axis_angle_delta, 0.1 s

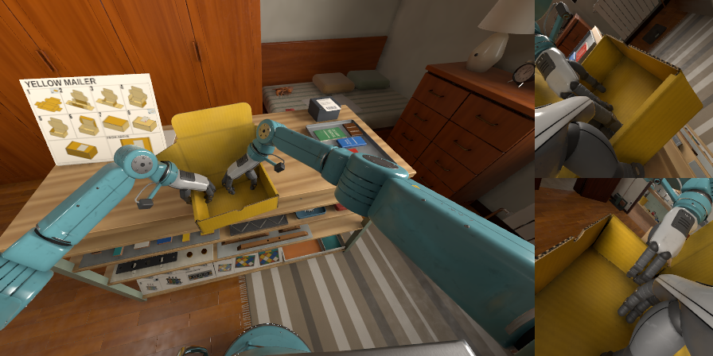R 558 51 837, 0 0 -100, -15 99 0, 52, tips 15 14 125, 21 80 125, 4 81 125. L 513 184 844, 7 12 -99, -31 95 9, 26, tips 16 -27 125, 21 -68 126, 4 -67 126. Base. Head -4 48. Camera 155 -6 1333, 67 -5 -74, -7 -100 0

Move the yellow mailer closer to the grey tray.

right position: 0.1 -0.5 -1.5; rotation: -0.97 0.18 -0.15 0.7; gripper: 5.2; thumb: -0.2 -0.1 -0.1; index: -0.1 -0.2 0.0; middle: -0.1 0.2 0.1
left position: 0.1 0.1 -0.1; rotation: 0.15 0.98 0.10 0.1; gripper: 0.1; thumb: 0.1 -2.0 -0.7; index: -0.1 1.5 -0.4; middle: 0.0 0.8 -0.3
base: 0.0 0.0 0.0
